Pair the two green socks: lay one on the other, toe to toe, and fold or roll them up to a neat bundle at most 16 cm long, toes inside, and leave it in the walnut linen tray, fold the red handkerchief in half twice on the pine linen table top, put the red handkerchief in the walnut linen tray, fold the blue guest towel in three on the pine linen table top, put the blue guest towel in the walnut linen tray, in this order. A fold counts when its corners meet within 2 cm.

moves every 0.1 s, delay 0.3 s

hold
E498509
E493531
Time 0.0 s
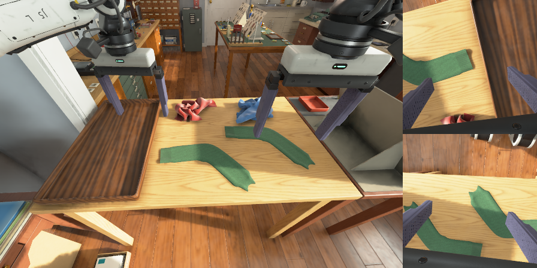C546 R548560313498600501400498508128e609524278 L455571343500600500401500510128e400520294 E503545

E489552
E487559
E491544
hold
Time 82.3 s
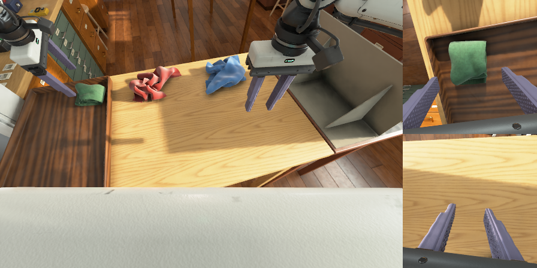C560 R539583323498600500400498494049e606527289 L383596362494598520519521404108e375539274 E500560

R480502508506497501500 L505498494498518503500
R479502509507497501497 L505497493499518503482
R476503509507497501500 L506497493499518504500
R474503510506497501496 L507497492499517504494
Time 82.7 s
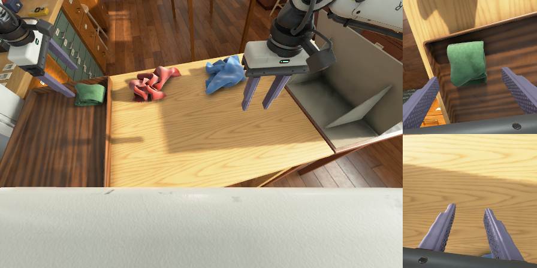C560 R535584325498600504400498492049e605527290 L384595361495598521508521403108e375538274 E500560

R473503512506497502506 L508497492499517503500
R472504513506497502500 L507496492498518503494
R471504513507497501500 L507496492498518503500
R470504513507496501497 L508497492499517503494
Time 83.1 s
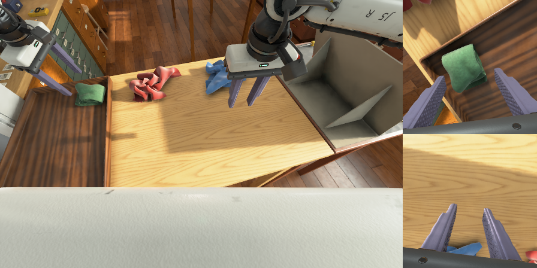C560 R525585329496599513401498487045e598527294 L386594358495598520481519404084e373538272 E500560

R469504513506496502507 L508497492499517504500
R468505513506497502500 L508497493498518504494
R469506514507497501500 L508497495498518503500
R470505514507497501500 L508498496499518503494
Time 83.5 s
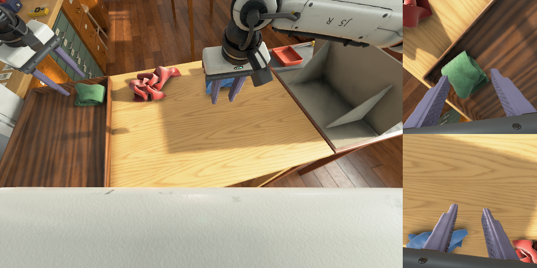C560 R513586334494597522402498482042e589528299 L390593354495598520455516412072e372537269 E500560

R472504514507497502500 L508499497499517503500
R473504515506497502497 L509500498499517503496
R473506516505497502507 L510500500500517503500e500496501
R473509516505497502500 L509501502501516503497
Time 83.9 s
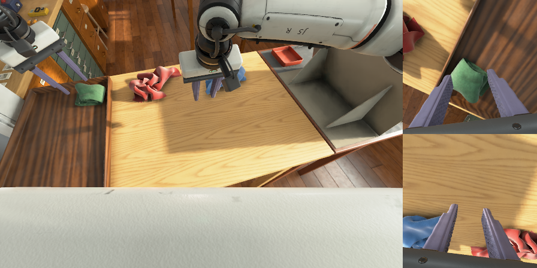C560 R499588340491595531403498477042e578529303 L393592351495598519432511428060e371537269 E500560

R472512517505497502500 L509502503502516502500
R472513518505497501500 L511504503503516502496
R472515519505497502500 L512505503503515502500
R472516520504497502500 L513506503502515502497
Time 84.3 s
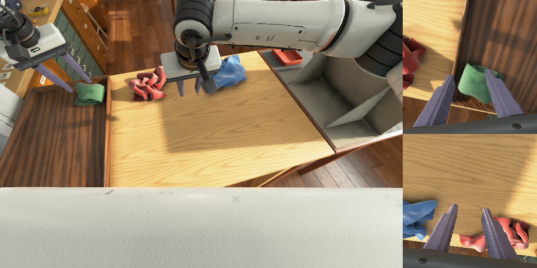C560 R487590347487592537404498473039e569531305 L396591351495598521415507447053e371535269 E500560

R472516521504498502500 L514506504502516501500
R472516521505498502497 L513506504503516501496
R474517520505497502500 L513507504503516502500
R476516519505497502506 L513507504503516502497
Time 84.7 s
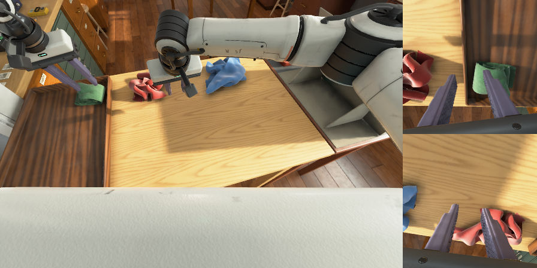C560 R475597355484589542405498469039e557535306 L401593352498597525405506469046e371536269 E500560

R478515517504497502500 L513506504503516502500
R480514515504497502500 L512506503502516502496
R483512513505497502500 L512506502502515502500
R487509510505498502500 L511504503503515502497
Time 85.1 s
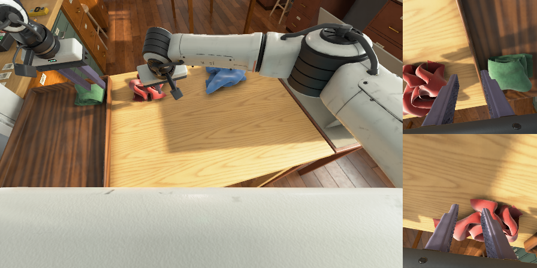C560 R463604363480586547406498465036e546540304 L407596354502596529400504494039e371538269 E500560

R493505505503499501500 L509503502503516502500
L507503502502515502500
R500500501500500500503 L503502501501509501500
hold
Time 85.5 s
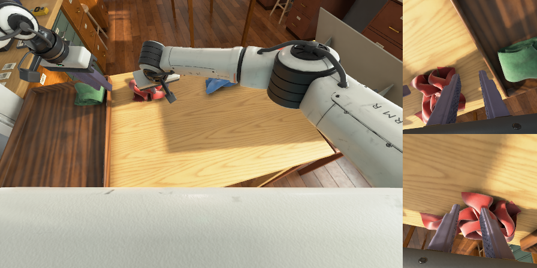C560 R456609369476582552408498461035e538544302 L412599355506595532402501518032e372539269 E500560

hold
R499500499
R500500499500500500496
hold
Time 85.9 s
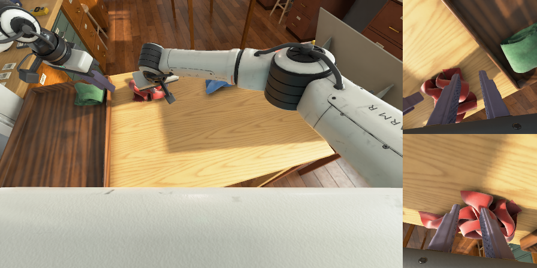C560 R455609369476582552408498461035e538545302 L413599355509594533405498532032e372539269 E500560

hold
R500500501500500500506
hold
R499501500500499501500
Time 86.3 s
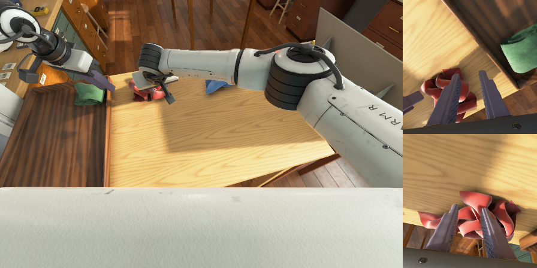C560 R455609369476582552408498461038e538545302 L413599355509594533405498531032e372539269 E500560

R496503504502497502500
R494506509504495502500
R493509510505495502500
R493510508505495502500
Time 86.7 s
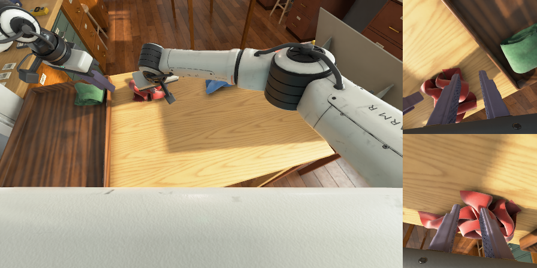C560 R455609369475582552408498460034e538545302 L413599355509594533405498531032e372539269 E500560

R496511505
R499512502501499501500
R499512500
R500513499
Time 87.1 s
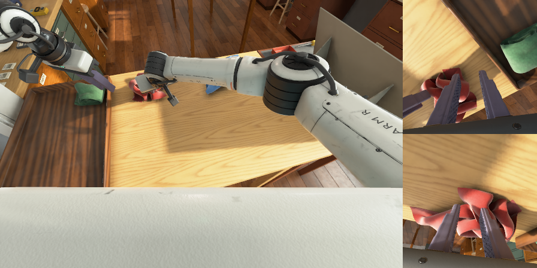C560 R452613373469577555411498454034e538548301 L413599355509594533405498531032e372539269 E500560

R500512500
R500510501
R500508500
R500506500
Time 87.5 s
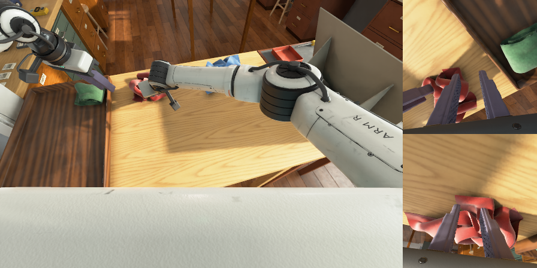C560 R452618373468577556412497453034e537551300 L413599355509594533405498531032e372539269 E500560

hold
hold
R501506500
hold
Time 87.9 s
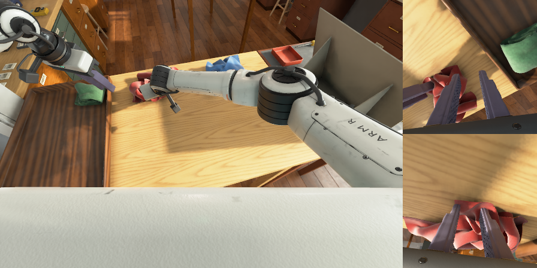C560 R452621373468576556412498453034e536553300 L413599356509594533405498531032e372539269 E500560

hold
R501506500500500499495
hold
hold
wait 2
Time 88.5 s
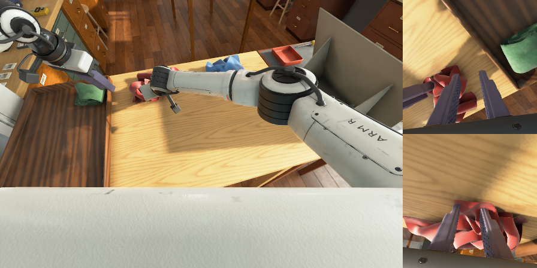C560 R452621373468576557412498453034e536553300 L413599355509594533405498531032e372539269 E500560

hold
R501506500499500499495
hold
hold
hold
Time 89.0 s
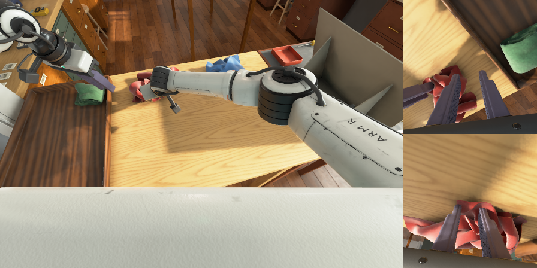C560 R452621373467576557412498452030e536553300 L413599355509594533405498531032e372539269 E500560

R502506500499501500494
hold
R502506500499500499500
hold
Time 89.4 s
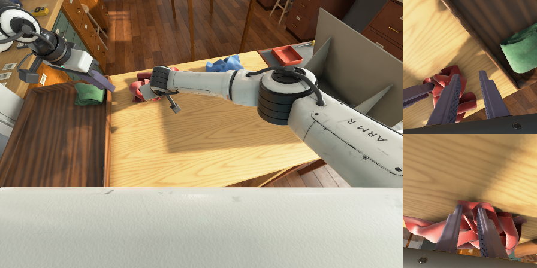C560 R452621373467576557412498452020e536553300 L413599355509594533405498531032e372539269 E500560

R502506500499500499495
hold
hold
hold
R502506500499501499494
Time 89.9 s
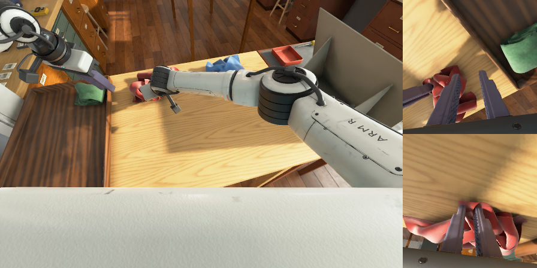C560 R452621373467576557412498452016e536553300 L413599355509594533405498531032e372539269 E500560

hold
hold
hold
R501506500499500500497
hold
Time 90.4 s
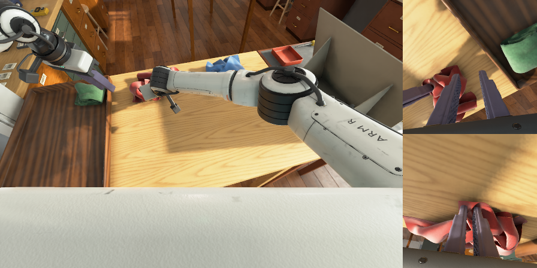C560 R452621373468576557412498453010e536553300 L413599355509594533405498531032e372539269 E500560

hold
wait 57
R502503499
R502501499
R502497499499500499495
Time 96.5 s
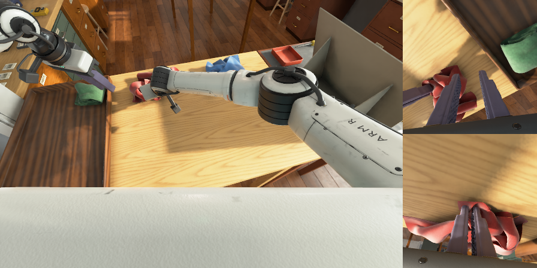C560 R452621374467576557412498452006e536553300 L413599355509594533405498531032e372539269 E500560

R502494498
R502491498
R503491498
R505490497499502500500
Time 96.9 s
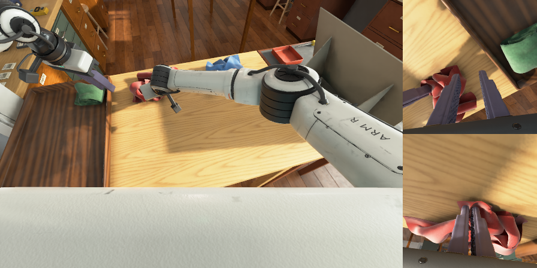C560 R452620373468576556412498452005e537552300 L413599355509594533405499531032e372539269 E500560

R509490496498504499500
R513491494498504499500
R516491492498504499500
R518491492497504499500
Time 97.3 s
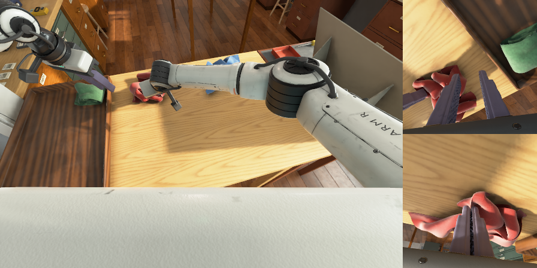C560 R454616372469577556411498454002e540550301 L413599355509594533405499531032e372539269 E500560

R517491492497504499500
R514493492498504499500
R511495494498504499500
R507497498
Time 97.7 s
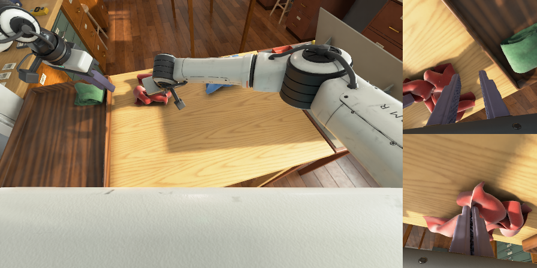C560 R461611368473579555409498460002e546546303 L413599355509594533405499531032e372539269 E500560

hold
hold
hold
hold
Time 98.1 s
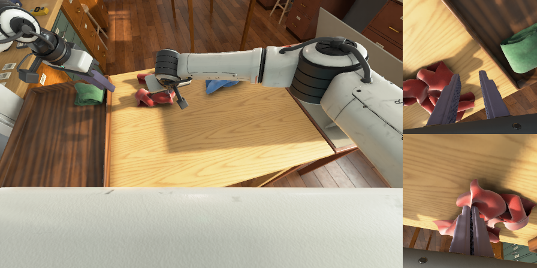C560 R465610367477581554407498464002e549544304 L413599355509594533405499531032e372539269 E500560

hold
R499501499
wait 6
R500493501501499500500
R500486502502498501500
R499482502502497501500
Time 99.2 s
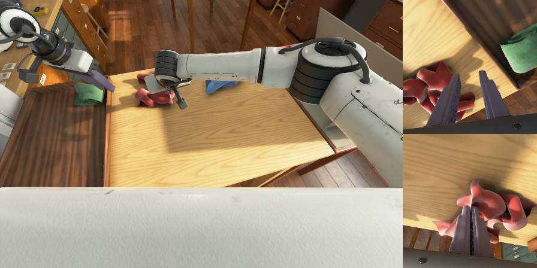C560 R465610366477581554407498464002e549544304 L413599355509594533405498531032e372539269 E500560

R499481502502497501500
R499478502502498501500
R500476502502498501500
R500474503502497501500
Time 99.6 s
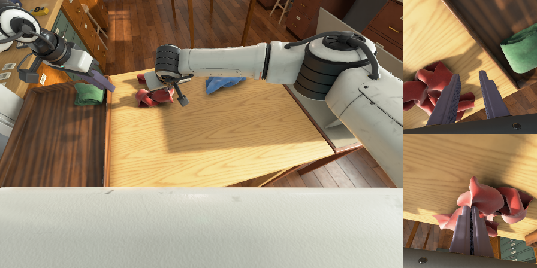C560 R465605367474579556408498461002e551541305 L413599355509594533405498531032e372539269 E500560

R499472503502497501500
R498470502502497501500
R498470502502497501500
R499471503502497502500
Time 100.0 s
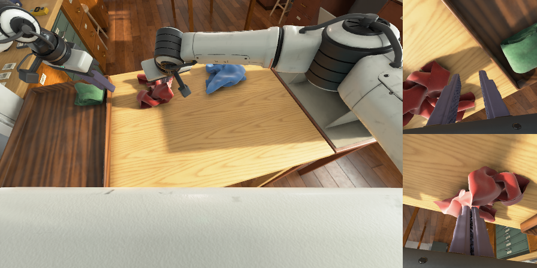C560 R465594368471577557410498457002e554536305 L413599355509594533405499531032e372539269 E500560

R499472502503497502500
R499472501503497501500
R499473501502497501500
R499474502502498501500
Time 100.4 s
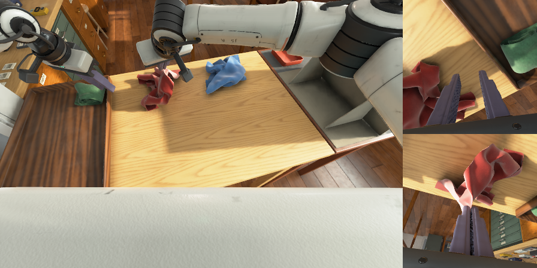C560 R464581369467574558412497453002e557530305 L413599355509594533405499531032e372539269 E500560

R500474502503497501500
R501474500503497502500
R502473500503496503500
R502472499503496503500
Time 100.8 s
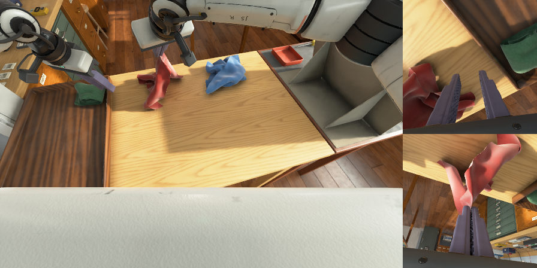C560 R464569369463572559414498449002e559525305 L413599355509594533405498531032e372539269 E500560

R503471498503496503500
R505469496503496503500
R507469495503496502500
R507469494503496503500
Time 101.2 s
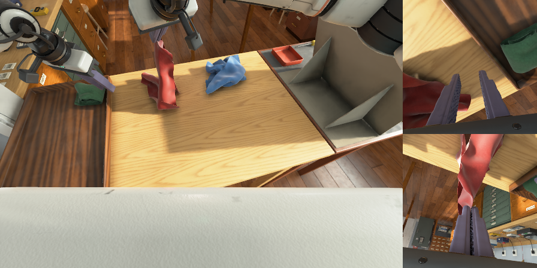C560 R465558369457567560417497444002e563521304 L413599355509594533405499531032e372539269 E500560

R507471494503496503500
R507471494503496503500
R507472494504495502500
R507473495504496503500
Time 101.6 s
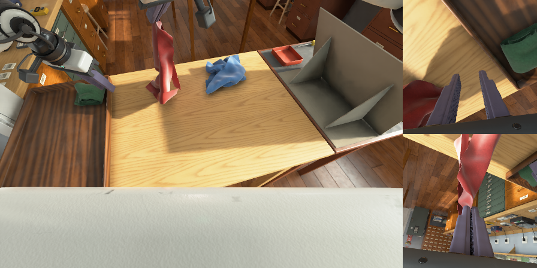C560 R467544366451562561420497440002e570516303 L413599355509594533405499531032e372539269 E500560

R508475495503496503500
R508477494503496503500
R507479494503496503500
R505482496503496503500
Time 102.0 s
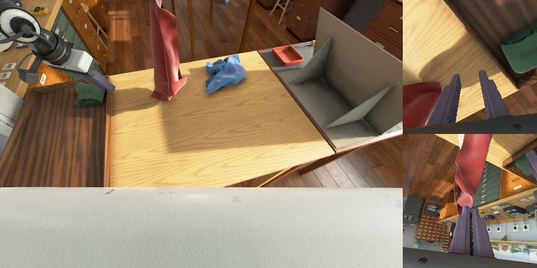C560 R471532364445557561424497435002e577513301 L413599355509594533405499531032e372539269 E500560

R503486496503495503500
R503490497504496503500
R501493498504496502500
R500497499
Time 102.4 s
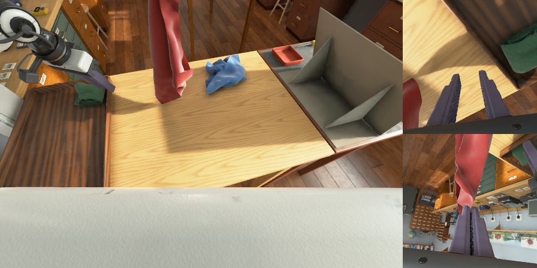C560 R474523361439552560429497430002e582512299 L413599355509594533405499531032e372539269 E500560

R500499500500499501500
hold
R500500500500500500500
hold
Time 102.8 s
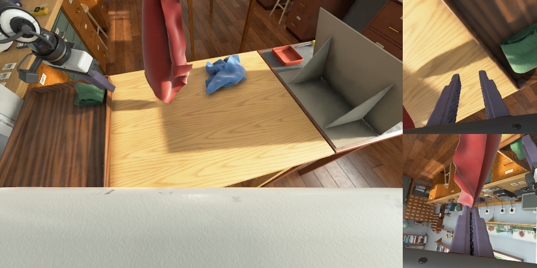C560 R475519360434547559433499426002e586513298 L413599355509594533405498531032e372539269 E500560

hold
hold
hold
hold
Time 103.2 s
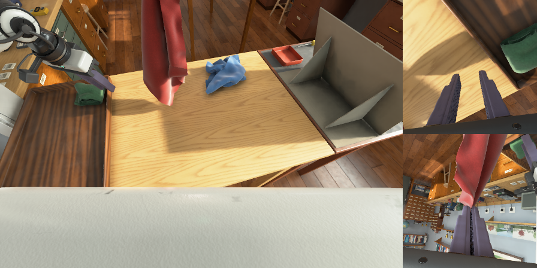C560 R475519360434547559433498426002e586514298 L413599355509594533405498531032e372539269 E500560

hold
hold
hold
hold
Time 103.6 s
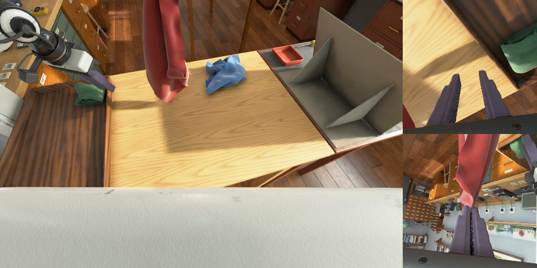C560 R475519360434547559433498426002e586514298 L413599355509594533405498531032e372539269 E500560

hold
hold
hold
hold
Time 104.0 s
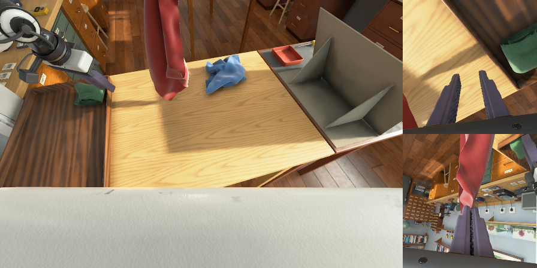C560 R475519360434547559433498426002e586514298 L413599355509594533405498531032e372539269 E500560

hold
hold
hold
hold
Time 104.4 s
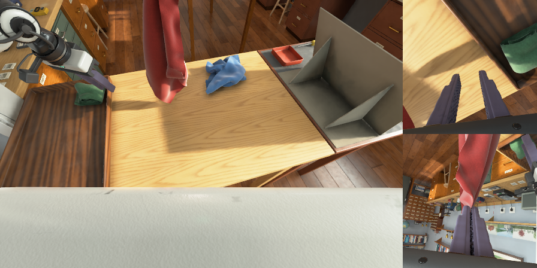C560 R475519360434547559433498426002e586514298 L413599355509594533405498531032e372539269 E500560

hold
hold
hold
hold
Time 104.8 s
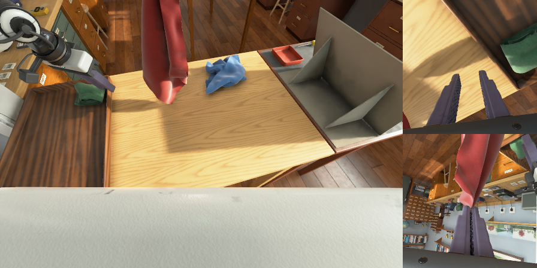C560 R475519360434547559433498426002e586514298 L413599355509594533405498531032e372539269 E500560

hold
hold
hold
hold
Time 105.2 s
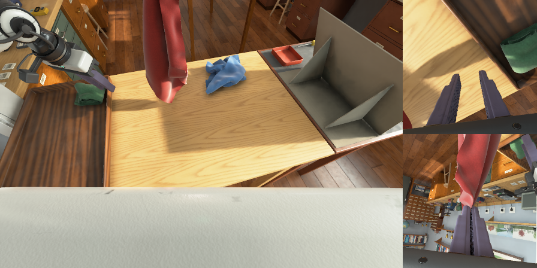C560 R475519360434547559433498426002e586514298 L413599355509594533405498531032e372539269 E500560

hold
hold
hold
hold
